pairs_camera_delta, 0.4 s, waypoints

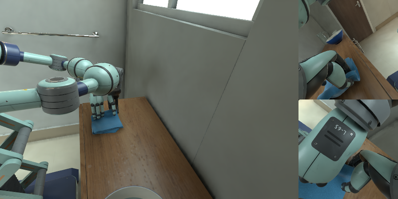R -191 70 803, 11 99 2, -37 3 93, 39, tips 15 20 124, 21 74 125, 4 73 125, -13 74 122. L -271 84 768, -6 91 40, -38 -40 84, 12, tips 15 -32 125, 21 -58 126, 4 -58 125, -13 -54 122. Camera 548, 11 -84 -53

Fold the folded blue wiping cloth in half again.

R: position x=+0 y=+0 z=+0 grip=-1 thumb thumb_x=+0 thumb_y=+0 thumb_z=+0 middle middle_x=+0 middle_y=+0 middle_z=+0 ring ring_x=+0 ring_y=+0 ring_z=+0 | L: position x=+0 y=+0 z=+0 grip=-12 thumb thumb_x=+0 thumb_y=-4 thumb_z=-1 index index_x=+0 index_y=+2 index_z=-1 middle middle_x=+0 middle_y=+0 middle_z=+0 ring ring_x=+0 ring_y=+0 ring_z=-1
